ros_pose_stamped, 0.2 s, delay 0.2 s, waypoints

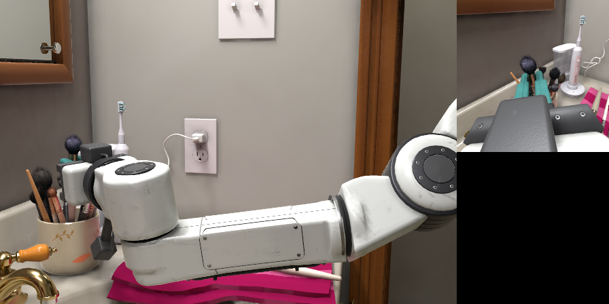R 723 592 182, 100 9 0, 9 -99 6, 13. Camera -27 770 322, 85 -50 -15, -51 -86 0
pose: {position: {x: 0.7234, y: 0.5917, z: 0.1825}, orientation: {x: -0.705, y: -0.053, z: -0.707, w: 0.009}}
gripper: {position: 0.0130}

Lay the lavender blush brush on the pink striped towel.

pose: {position: {x: 0.7220, y: 0.5921, z: 0.1863}, orientation: {x: -0.709, y: -0.053, z: -0.703, w: 0.009}}
gripper: {position: 0.0098}
